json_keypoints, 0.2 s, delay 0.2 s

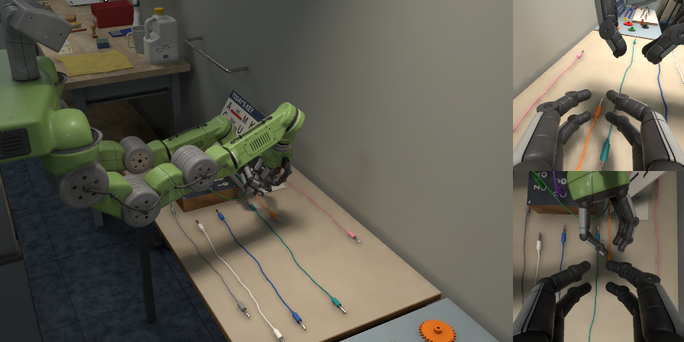R 670 -25 168, -2 34 -94, 100 6 0, 21, tips 18 -18 146, 18 18 147, -18 18 147, -18 -19 146. L 694 38 99, 28 -79 -55, -94 -34 1, 21, tips 18 18 147, 18 -18 147, -18 -18 147, -18 19 146. Base. Camera -61 -1358 1051, 40 78 -49, 89 -45 1
{"right": {"points": [672.9, -66.2, 280.4, 650.1, -26.4, 167.7, 690.8, -23.8, 167.7], "thumb": [18.4, -18.3, 146.3], "index": [18.4, 18.4, 146.6], "middle": [-18.4, 18.5, 146.6], "ring": [-18.4, -19.2, 146.1]}, "left": {"points": [661.0, 132.7, 165.1, 675.4, 31.5, 99.0, 713.5, 45.2, 98.8], "thumb": [18.3, 18.1, 146.7], "index": [18.4, -18.4, 146.7], "middle": [-18.4, -18.5, 146.6], "ring": [-18.4, 18.7, 146.4]}, "base": [0.0, 0.0, 0.000]}

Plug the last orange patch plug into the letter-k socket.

{"right": {"points": [654.2, -89.9, 305.5, 638.6, -25.4, 203.5, 679.3, -28.5, 203.5], "thumb": [18.4, -18.6, 146.3], "index": [18.4, 18.5, 146.6], "middle": [-18.4, 18.7, 146.7], "ring": [-18.4, -19.1, 146.1]}, "left": {"points": [664.4, 131.1, 135.8, 677.3, 27.1, 73.8, 715.7, 39.8, 73.8], "middle": [-18.4, -18.3, 146.7], "ring": [-18.4, 18.9, 147.1]}, "base": [0.0, -0.1, 0.000]}
